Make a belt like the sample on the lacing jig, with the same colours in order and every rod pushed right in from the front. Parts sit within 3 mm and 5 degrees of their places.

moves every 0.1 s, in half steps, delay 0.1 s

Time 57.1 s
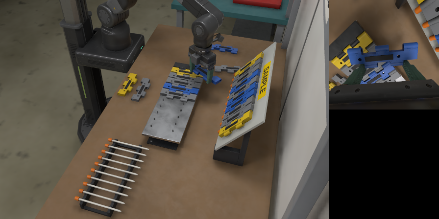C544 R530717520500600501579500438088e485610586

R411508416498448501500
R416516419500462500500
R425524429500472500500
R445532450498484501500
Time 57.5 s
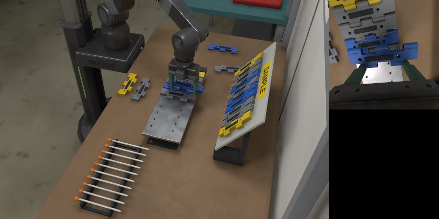C544 R512721503500600501594500465088e480614575

R468534473498494501500
R487522491
hold
hold
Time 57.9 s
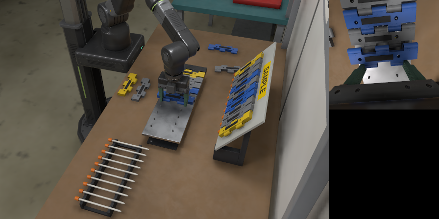C544 R508726499500600501595500468088e479616571

hold
hold
R499498504
R500498506
R502496506
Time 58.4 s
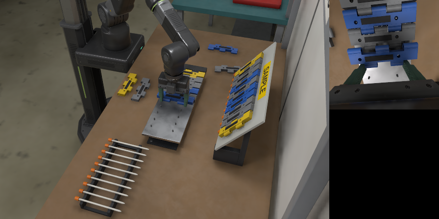C544 R508726499500600501595500467088e479616571

R501496504
hold
hold
R499504502
R499512502
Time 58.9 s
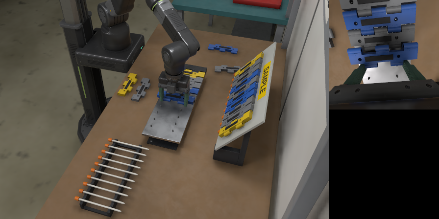C544 R509726499500600500595500467088e480616571

R499518502
R499518502
R499514502
R499510502500500500514
